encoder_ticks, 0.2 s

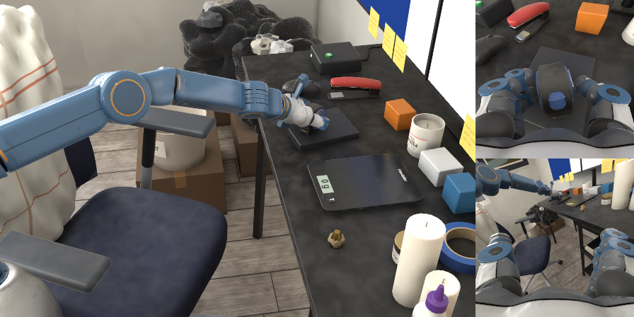R joints 32 40 3 135 85 66 -72, 387 -94 134, 42 90 -7, 84 -42 -35, 115, tips 0 -72 116, 15 70 117, -15 70 117. L joints 33 69 6 38 104 -9 -35, 726 582 62, 73 43 -53, 51 -86 0, 50, tips 0 37 115, 15 -36 118, -15 -35 118. Torso joints 132. Camera 443 -481 759, 7 80 -60, 99 -12 -4
2413,2500,2083,3585,3014,2802,1225,115,0,-72,116,15,70,117,-15,70,117,2425,2837,2117,2485,3227,1940,1650,50,0,37,115,15,-36,118,-15,-35,118,132

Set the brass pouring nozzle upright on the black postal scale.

2413,2500,2083,3585,3014,2802,1225,115,0,-72,116,15,70,117,-15,70,117,2425,2837,2118,2486,3227,1940,1650,50,0,37,115,15,-36,117,-15,-35,118,132
